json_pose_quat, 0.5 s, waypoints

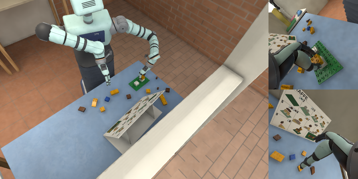R 484 3 246, 0 0 -100, 100 0 0, 81, tips 13 -10 103, 18 89 104, 3 89 105. L 414 306 52, -1 0 -100, -42 91 0, 27, tips 13 -17 104, 18 -56 106, 3 -57 105. Camera 1169 -124 1156, -50 24 -83, 36 93 6
{"right": {"position": [0.484, 0.003, 0.246], "rotation": [0.000, -0.708, -0.706, 0.001], "gripper": 0.081, "thumb": [0.013, -0.010, 0.103], "index": [0.018, 0.089, 0.104], "middle": [0.003, 0.089, 0.105]}, "left": {"position": [0.414, 0.306, 0.052], "rotation": [0.004, 0.215, -0.977, 0.001], "gripper": 0.027, "thumb": [0.013, -0.017, 0.104], "index": [0.018, -0.056, 0.106], "middle": [0.003, -0.057, 0.105]}}

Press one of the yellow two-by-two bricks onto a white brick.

{"right": {"rotation": [0.000, -0.708, -0.706, 0.000]}, "left": {"position": [0.413, 0.305, 0.051], "gripper": 0.012, "thumb": [0.014, -0.035, 0.101], "index": [0.017, -0.044, 0.102], "middle": [0.003, -0.052, 0.103]}}
